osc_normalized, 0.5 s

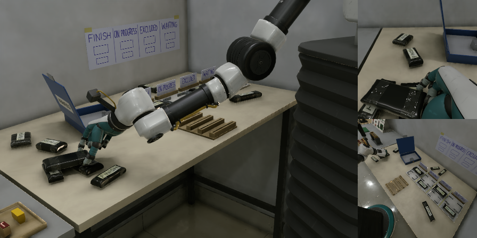R 640 -339 35, 57 6 -82, 10 -99 0, 39, tips 15 10 124, 15 84 126, 6 44 75, -10 41 66, -21 39 59. Base. Camera 703 575 476, -32 -87 -37, -93 36 -3

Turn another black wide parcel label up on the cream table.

[0.000, 0.000, 0.000, 0.000, 0.000, 0.000, 0.63, 0.006, 0.068, -0.006, 0.006, -0.074, -0.006, 0.000, 0.000, -0.013, 0.000, 0.000, 0.000, -0.001, 0.000, -0.007, 0.000, 0.000, 0.000]
